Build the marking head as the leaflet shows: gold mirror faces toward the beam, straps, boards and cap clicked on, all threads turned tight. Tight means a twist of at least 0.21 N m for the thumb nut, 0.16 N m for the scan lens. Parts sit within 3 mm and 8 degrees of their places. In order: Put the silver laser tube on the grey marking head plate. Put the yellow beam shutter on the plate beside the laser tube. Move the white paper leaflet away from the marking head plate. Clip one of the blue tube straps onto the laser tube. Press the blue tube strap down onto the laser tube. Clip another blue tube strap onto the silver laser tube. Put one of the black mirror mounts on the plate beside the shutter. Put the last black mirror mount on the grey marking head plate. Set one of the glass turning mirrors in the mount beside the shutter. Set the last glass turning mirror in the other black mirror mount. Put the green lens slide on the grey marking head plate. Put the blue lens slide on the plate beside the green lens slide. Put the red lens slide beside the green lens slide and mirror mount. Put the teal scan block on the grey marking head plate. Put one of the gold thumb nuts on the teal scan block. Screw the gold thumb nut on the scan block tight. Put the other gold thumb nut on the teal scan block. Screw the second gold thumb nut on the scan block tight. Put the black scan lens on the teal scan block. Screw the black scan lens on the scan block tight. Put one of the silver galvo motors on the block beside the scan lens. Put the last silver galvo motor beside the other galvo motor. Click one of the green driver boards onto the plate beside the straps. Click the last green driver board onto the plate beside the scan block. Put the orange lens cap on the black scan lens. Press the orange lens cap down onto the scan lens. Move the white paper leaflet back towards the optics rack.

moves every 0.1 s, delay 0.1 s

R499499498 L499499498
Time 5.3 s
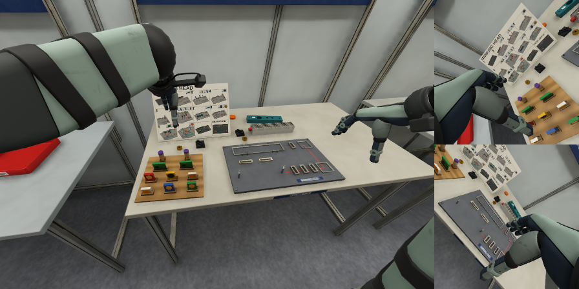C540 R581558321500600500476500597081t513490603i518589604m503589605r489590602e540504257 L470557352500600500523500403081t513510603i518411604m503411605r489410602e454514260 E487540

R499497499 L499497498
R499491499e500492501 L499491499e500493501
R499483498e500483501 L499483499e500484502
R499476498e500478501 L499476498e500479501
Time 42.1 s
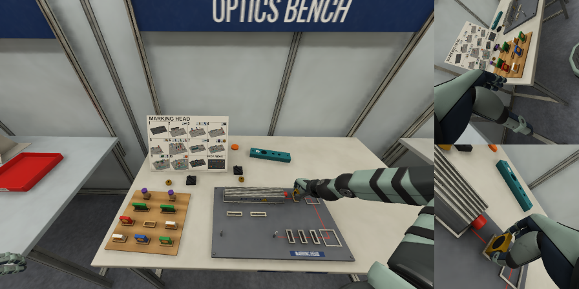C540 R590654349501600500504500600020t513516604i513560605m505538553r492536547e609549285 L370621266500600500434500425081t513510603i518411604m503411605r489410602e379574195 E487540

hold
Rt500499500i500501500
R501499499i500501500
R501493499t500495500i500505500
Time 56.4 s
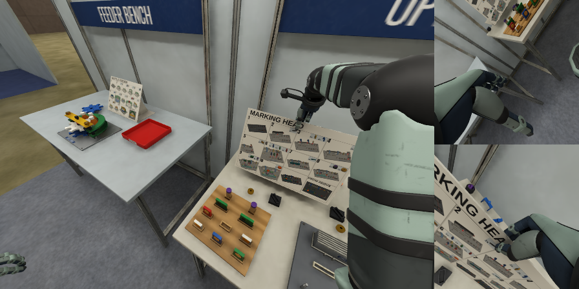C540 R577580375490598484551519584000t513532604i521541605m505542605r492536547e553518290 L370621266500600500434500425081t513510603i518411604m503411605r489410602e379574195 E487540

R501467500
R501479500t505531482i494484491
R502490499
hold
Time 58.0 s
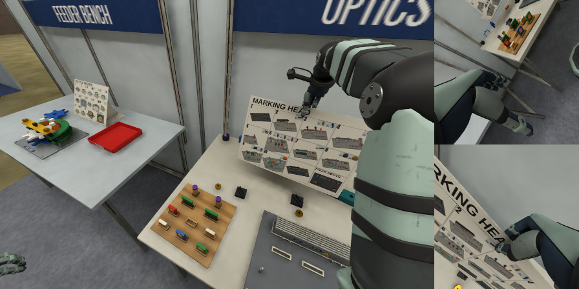C540 R578568375490598483551519584000t513532604i520541605m505542605r492536547e551516289 L371621265501600500434500425081t513510603i518411604m503411605r489410602e377574193 E487540

B469440460
B468438459
B468437458
B468436457
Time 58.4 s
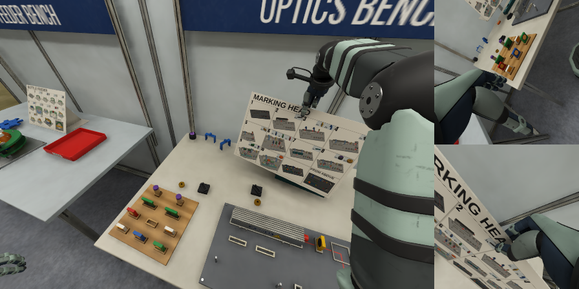C540 R578568375490598483551520584000t513532604i520541605m505542605r492536547e549516289 L370621265500600500434500425081t513510603i518411604m503410605r489410602e376574193 E487540

B468436457
B468438458
B469441460
B472444463
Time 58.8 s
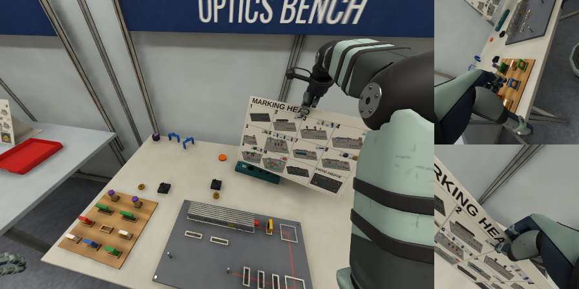C540 R577568375490598483551520584000t513532604i520541605m505542605r492536547e549516289 L370621265500600500434500425081t513510603i518411604m503411605r489410602e376574193 E487540

B475448466
B477453469
B480460473
B483466478
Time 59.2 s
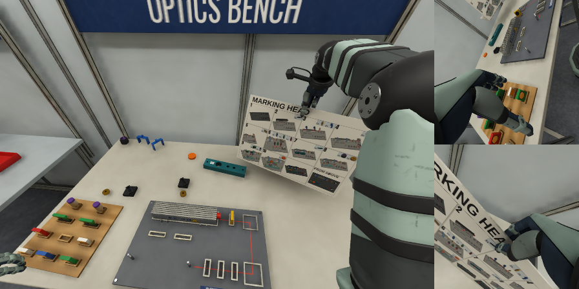C540 R577568375490598483551520584000t513532604i520541605m505541605r492536547e550516289 L370621266500600500434500425081t513510603i518411604m503410605r489410602e376574194 E487540

B487473482
B491480487
B495488492
hold
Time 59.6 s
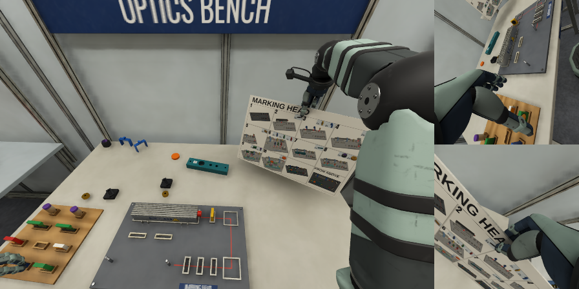C540 R577568376490598483551520584000t513532604i520541605m505541605r492536547e552516289 L370621266500600500434500425081t513510603i518411604m503410605r489410602e377574195 E487540

hold
hold
hold
hold
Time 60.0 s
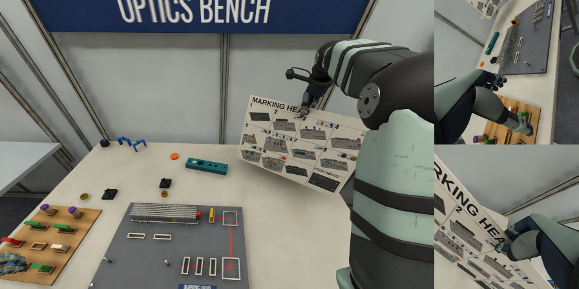C540 R577568375490598483551519584000t513532604i520541605m505542605r492536547e555516288 L370621266501600500434500425081t513510603i518411604m503411605r489410602e380574195 E487540

hold
hold
hold
hold
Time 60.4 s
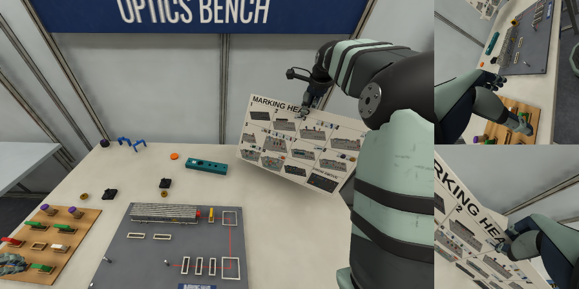C540 R577568375490598483551519584000t513532604i520541605m505542605r492536547e554516288 L370621266500600500434500425081t513510603i518411604m503411605r489410602e379574195 E487540

Rt504531482i495484492m499486491
hold
R507499492500495500500
R513499483500488500500
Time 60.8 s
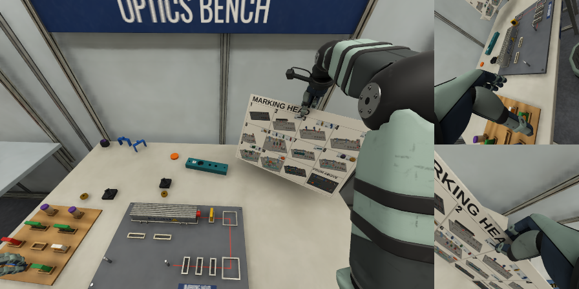C540 R578568375490598483550519584000t513532604i520541605m505542605r492536547e554516288 L370621266500600500434500425081t513510603i518411604m503411605r489410602e379574195 E487540

R516508478500485500500
R515519477500485501500
R510532484500489501500
R503541492500495500500
